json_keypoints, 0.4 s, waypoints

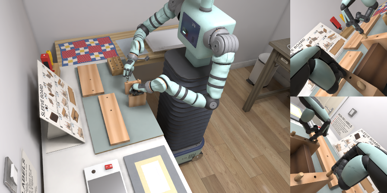R 434 0 992, 21 29 -94, 74 58 34, 0, tips 18 37 68, 15 39 104, 5 36 63. L 434 115 971, 24 -24 -94, -83 45 -33, 0, tips 17 -37 68, 16 -34 101, 5 -37 63. Base. Camera 746 980 1867, -29 -65 -70, -93 36 5
{"right": {"points": [409.3, -34.5, 1104.1, 426.7, -5.8, 988.4, 441.4, 5.9, 995.2], "thumb": [18.0, 37.0, 67.5], "index": [14.6, 39.3, 103.9], "middle": [5.0, 36.2, 62.5]}, "left": {"points": [405.0, 144.1, 1083.5, 425.6, 119.3, 967.5, 442.2, 110.3, 974.1], "thumb": [17.3, -37.0, 67.5], "index": [15.7, -33.5, 101.1], "middle": [4.8, -36.6, 62.9]}, "base": [0.0, 0.0, 0.000]}

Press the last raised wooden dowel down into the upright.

{"right": {"points": [411.4, -33.1, 1088.6, 427.5, -6.1, 972.4, 442.3, 5.7, 978.9], "thumb": [18.2, 37.4, 67.9], "index": [13.8, 42.5, 105.0], "middle": [4.8, 36.6, 63.1]}, "left": {"points": [407.2, 145.2, 1078.2, 427.1, 120.5, 962.1, 443.7, 111.5, 968.5], "thumb": [18.0, -37.3, 68.2], "index": [13.8, -35.2, 101.9], "middle": [4.8, -36.6, 62.8]}, "base": [0.1, -0.1, 0.000]}
